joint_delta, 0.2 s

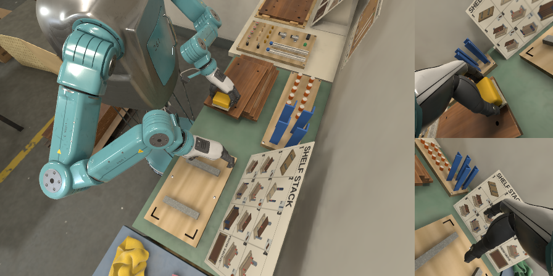R joints -22 55 31 141 51 -80 28, 344 -375 213, 0 0 -100, 100 0 0, 96, tips 15 -12 123, 21 106 124, 4 106 125. L joints 47 0 -77 110 7 -100 66, 357 -101 143, 3 -2 -100, -95 30 -4, 62, tips 15 -3 125, 21 -80 126, 4 -81 126. Torso joints 363. Base. Camera 404 -595 808, -12 44 -89, 99 14 -6

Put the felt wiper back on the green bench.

R499499500500500500499500 L569439466393544525566485t502476499i500517497m499507499
